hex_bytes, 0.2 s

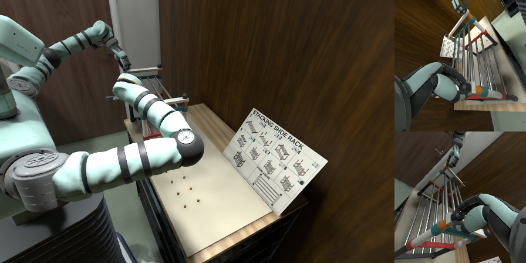R -195 429 747, 7 94 33, 1 -33 94, 14, tips 11 29 103, 20 56 105, 5 54 105. L -363 425 1104, 13 98 13, -85 4 52, 16, tips 12 -25 104, 20 -54 106, 5 -53 105. Base. Camera 783, 4 60 80, 100 -7 0

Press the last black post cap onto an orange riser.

8077FC80C800800800FE180781F7F180281A8118008008008097F6805800800800FE48027CD7E88008008008058107FD800800800
